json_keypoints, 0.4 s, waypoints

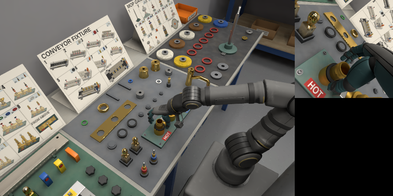R 370 73 65, 0 0 -100, 99 14 0, 55, tips 13 6 105, 20 73 105, 6 73 106. Base. Camera 85 541 779, 41 -56 -72, -81 -59 -1
{"arm": {"points": [369.7, 72.6, 184.9, 332.9, 67.2, 64.9, 406.6, 78.0, 64.9], "thumb": [12.8, 5.8, 104.8], "index": [19.9, 72.9, 105.4], "middle": [5.6, 72.9, 105.6]}, "base": [0.0, 0.0, 0.000]}

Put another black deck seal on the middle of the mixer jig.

{"arm": {"points": [407.0, 104.3, 230.7, 370.3, 96.2, 110.6, 444.2, 112.5, 110.8], "thumb": [12.8, 5.3, 104.8], "index": [19.9, 73.5, 105.4], "middle": [5.5, 73.7, 105.6]}}
